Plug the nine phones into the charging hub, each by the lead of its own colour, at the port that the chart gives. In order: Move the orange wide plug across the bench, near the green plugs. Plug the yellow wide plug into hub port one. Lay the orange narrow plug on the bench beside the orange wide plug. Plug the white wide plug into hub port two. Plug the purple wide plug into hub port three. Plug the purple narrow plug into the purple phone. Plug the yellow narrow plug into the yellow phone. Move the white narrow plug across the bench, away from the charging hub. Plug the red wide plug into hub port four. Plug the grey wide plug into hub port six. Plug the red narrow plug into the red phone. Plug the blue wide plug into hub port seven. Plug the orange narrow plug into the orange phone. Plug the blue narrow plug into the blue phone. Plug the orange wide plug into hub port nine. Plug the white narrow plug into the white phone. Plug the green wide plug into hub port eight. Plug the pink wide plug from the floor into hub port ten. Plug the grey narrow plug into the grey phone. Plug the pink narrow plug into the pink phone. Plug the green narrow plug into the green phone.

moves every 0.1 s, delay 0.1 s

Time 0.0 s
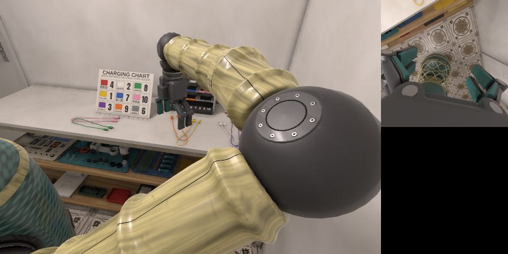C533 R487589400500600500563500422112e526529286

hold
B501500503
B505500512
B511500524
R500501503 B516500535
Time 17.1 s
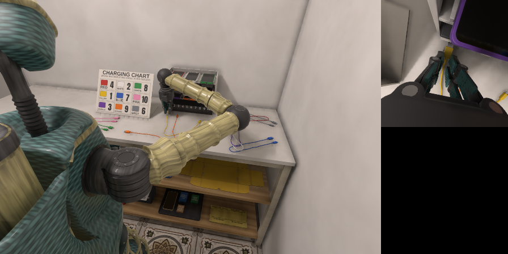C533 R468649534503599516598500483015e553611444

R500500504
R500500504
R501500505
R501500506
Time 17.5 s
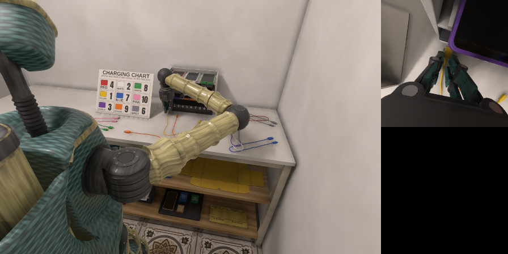C533 R468649535503599516598500482015e553610445

R501500507
R502501508
R502501508
R500500500500500500500
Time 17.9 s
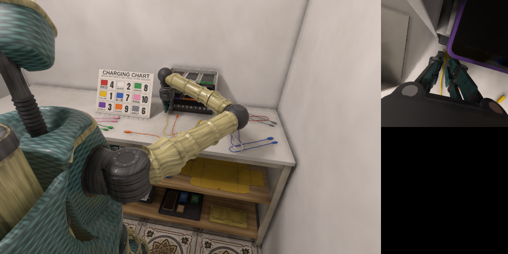C533 R468649537503599516598500482015e552610445

R500501500501500500500
hold
hold
hold
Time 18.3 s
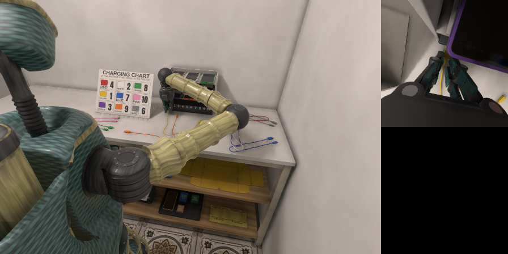C533 R468649537503599517598500482015e553610445

hold
R500501501500500500514
R500501500500500500505
R500500500
hold
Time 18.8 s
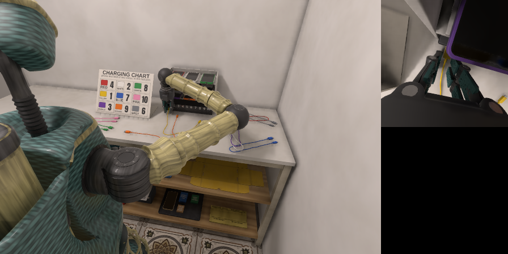C533 R468650537503599517598500482020e553610445

hold
R500496499
R500491497
R499486495
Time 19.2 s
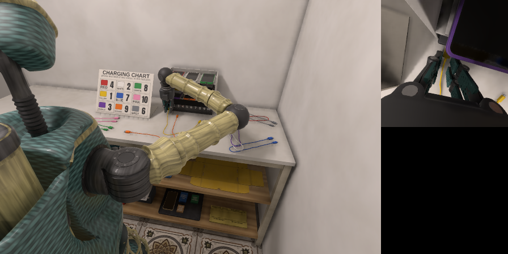C533 R468648536503599517598500482020e553609445

R498484493
R500484489
R504484484499500500528
R512486481497499500500e511496488
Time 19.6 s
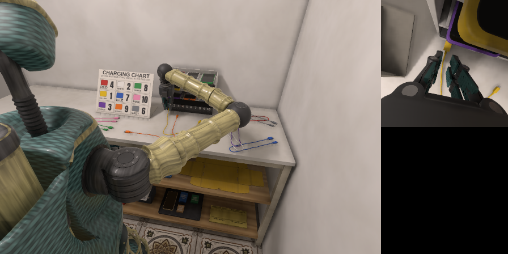C533 R469641531503599516598500482022e555606442

R520490481495499500500e514501485
R523496481494499501500
R523502482494499501500
R519510486494499501500
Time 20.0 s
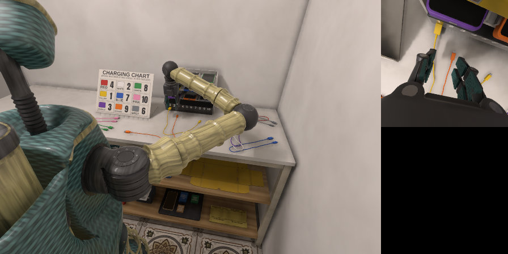C533 R478639523501600509599500484048e561606435

R514515491496499500500
R507516495
R503513498499500500500
R500508499
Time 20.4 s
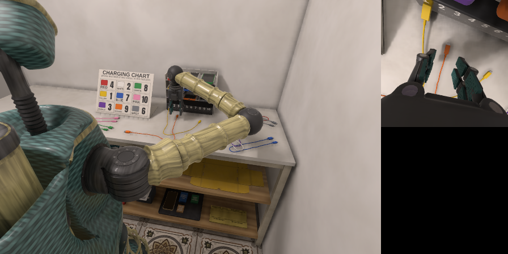C533 R482645520501600505599500485048e564608432

hold
hold
hold
R499503500500499500472
R500506500500497500500
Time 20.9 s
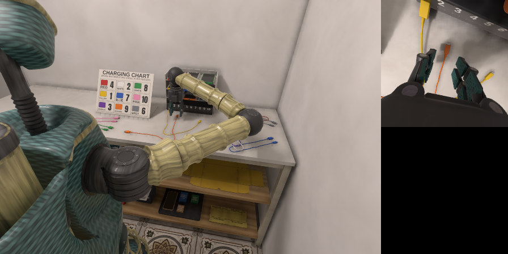C533 R482646520500600505599500485048e564609431

R500510499
R500512499500499500500
R500512499
R500509500
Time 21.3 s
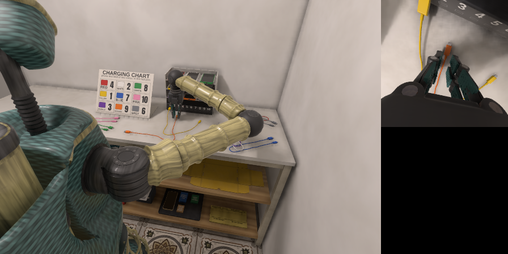C533 R482651520500600505599500488020e564610431

R500507500
R500506500500500500488
hold
R499502500
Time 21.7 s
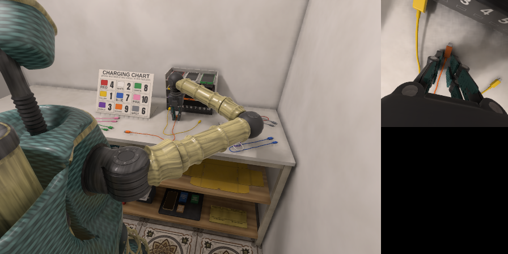C533 R482653520500600505599500488014e564611430

R499502500
R499501500
R496494499500499500500
R492486496500498500500
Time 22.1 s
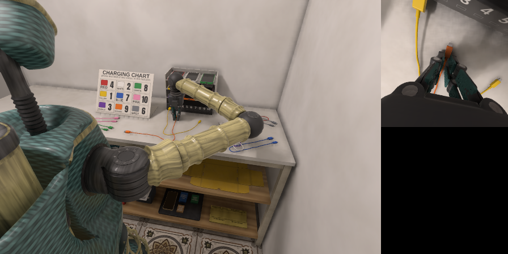C533 R481653519500600505599500489012e564611431

R483482491500493499500e496496507
R473484485500487500500
R465490481500480500500
R461494479500475500500
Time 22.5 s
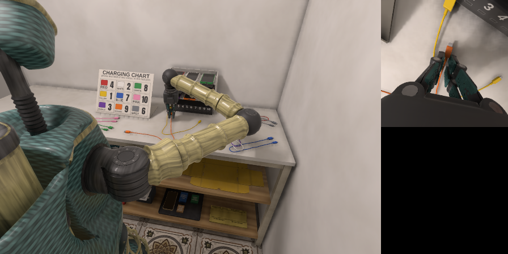C533 R471646514500600505600500507012e562608434

R459497479499472500500e487502516
R459499479499470500500
R461500479499469500500
R462499479500469500500
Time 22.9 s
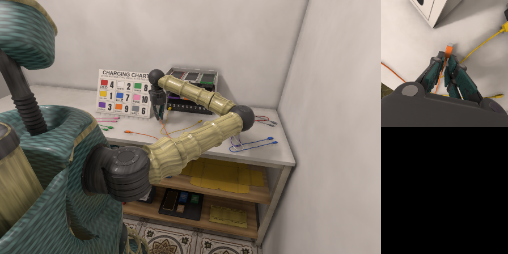C533 R453646505498600504587499550012e556608442

R462501479500469501500e483503517
R462503479499470501500e482506518
R461504479499471500500e479505520
R461504479500474500500e477503520
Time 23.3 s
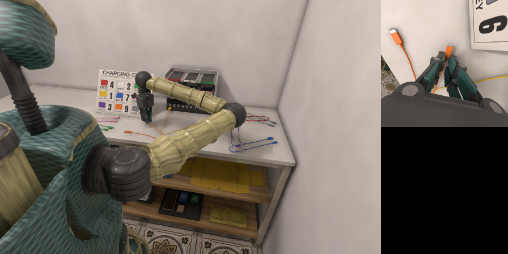C533 R436647497496600503555500583012e548610450

R466508482500480500500e481507517
R473512485500485501500e484508513
R483514490500492501500
R492512495500497500500
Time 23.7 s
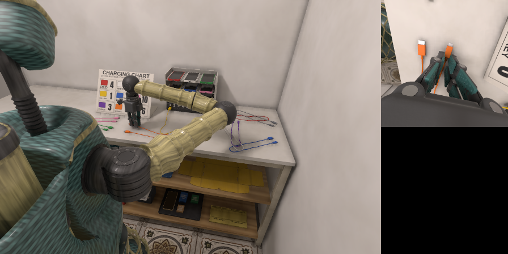C533 R424651491496600502535500594012e541612456

R497507499
hold
R500500500
hold
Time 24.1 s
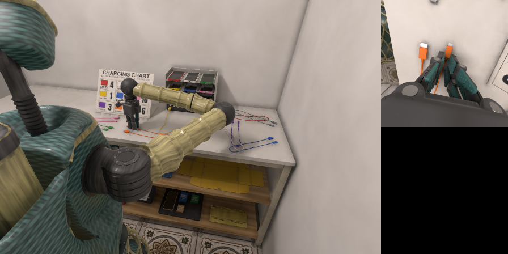C533 R423653490496600502534500594012e540613457

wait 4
R501500500
hold
R500500500
hold
R499500500500500500515
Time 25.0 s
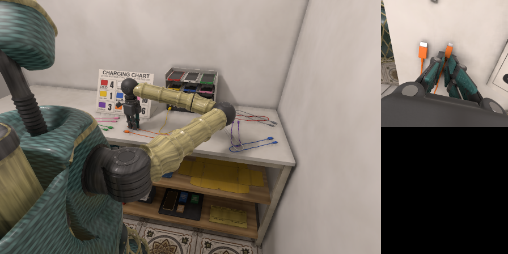C533 R423653490496600502534500594012e540613457

R500500500500500500507
hold
hold
hold
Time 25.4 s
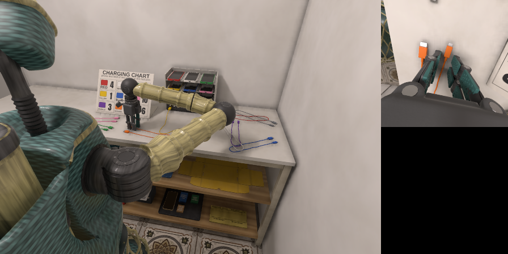C533 R424653490496600502534500594025e540613457

hold
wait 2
R499498500
R499495501
R499490501
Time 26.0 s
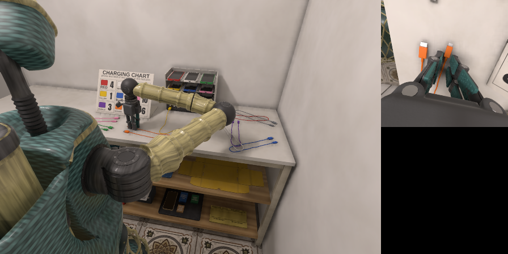C533 R423653490496600502534500594019e540612457

R499485500
R504483500
R513484500500501500500e509494494
R525484502500504500529e519497485
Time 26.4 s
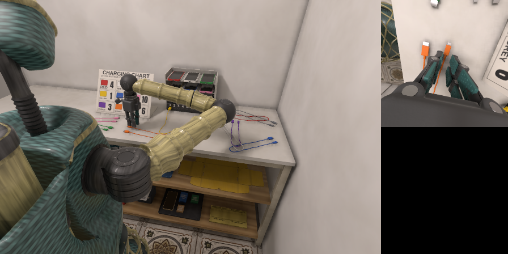C533 R425646491496600502534500594019e542609455

R537485504500506501500e526499477
R546486505500508501500e531503471
R550488506500510500500e534501467
R551490506500511500500e531496466
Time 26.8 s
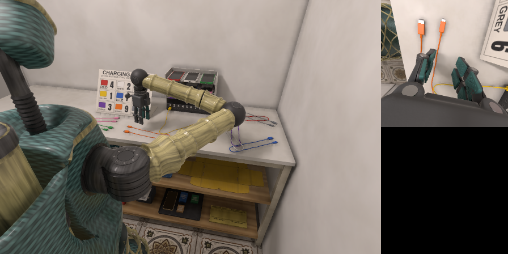C533 R442640492495600503544500590048e555609443

R551490505500512500500e533498463
R551492504500514500500e530499463
R551496504500515500500e527499463
R550497505500515500500e525501464
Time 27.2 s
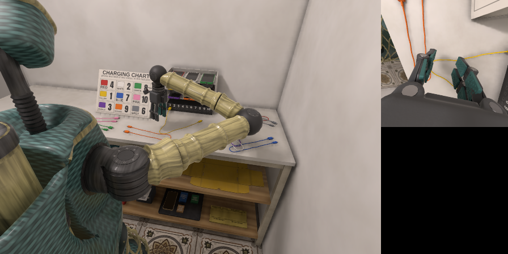C533 R465636493494600504561500579048e567608426

R550496505501515500500
R549497505501515500500
R550499505500515500500
R551499506500515500500e515502469
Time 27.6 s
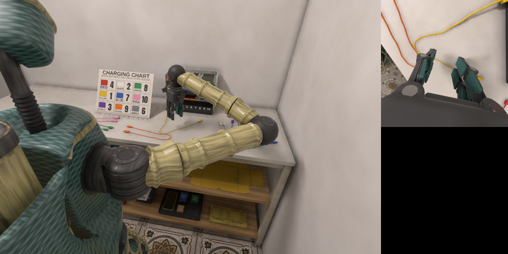C533 R487635495494600506577500564048e576608410

R551498505501515499500e514502469
R552499505501515499500e512501471
R552501506501515500500e511500471
R551503506501514500500e510502473
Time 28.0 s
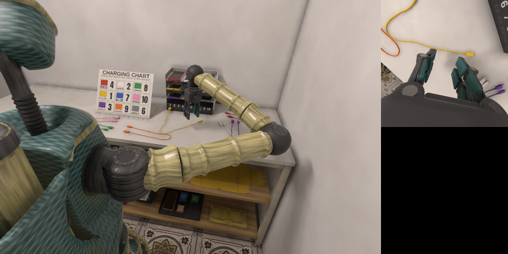C533 R510635496496600508590500544048e581608396

R551503506501513500500
R550504505501512499500
R549506504500511499500
R546509503500509499500
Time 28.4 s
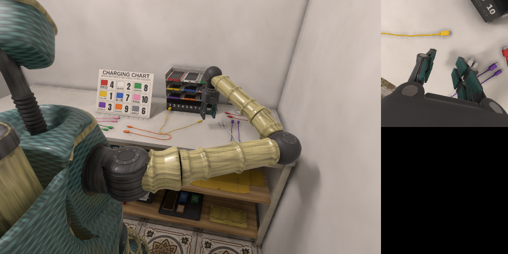C533 R533637498497600509597500526048e584609386

R540513503501507499500
R530515503501505500500
R517515503
R507511502
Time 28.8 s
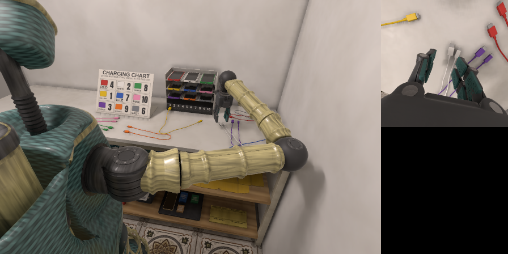C533 R548643499497599510599501517048e585609380

R501505501
hold
R499499500500500499500
hold
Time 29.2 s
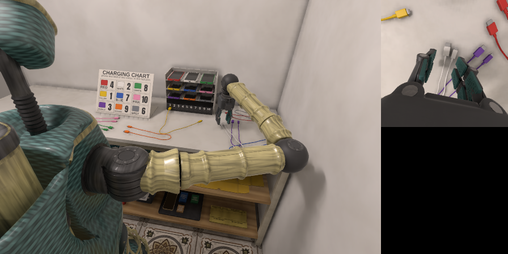C533 R550645499498599510599500517048e585610380

Re500503500
hold
hold
R499499500
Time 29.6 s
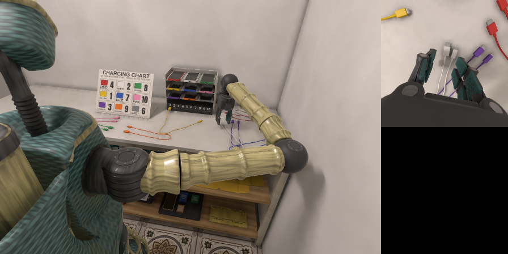C533 R550645499498599510599500517048e585610380

hold
R498500500
hold
R499499499
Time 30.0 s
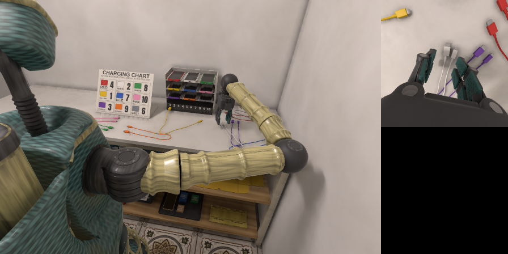C533 R549645499498600510599500517048e585610381

hold
hold
R498501501507499502474
R497503501513498503500
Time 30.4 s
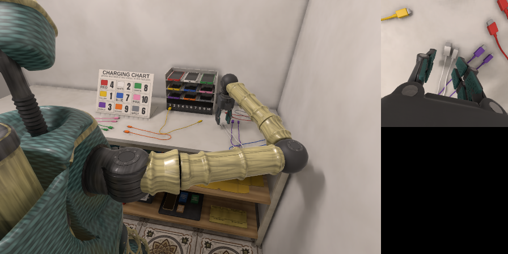C533 R549645499498599511599500517048e585610378

R497505499513497503500
R497508500511498502500
R498510500507499502500
R499509500
